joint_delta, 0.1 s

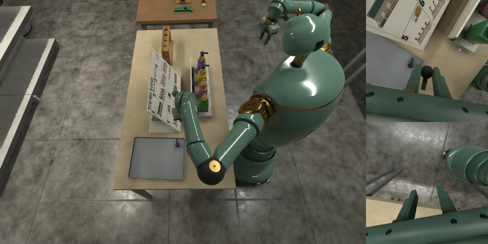R joints 95 74 -71 131 -126 128 -58, 360 -314 223, 0 0 -100, -94 35 0, 40. L joints 58 105 -45 135 127 -93 34, 326 401 205, 15 -6 -99, -47 -88 -2, 23. Torso joints 304. Base. Camera -18 704 1071, 34 -30 -89, -70 -71 -3

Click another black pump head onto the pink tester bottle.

R500500501500500500500500 L464454571514498449671492 B500500500
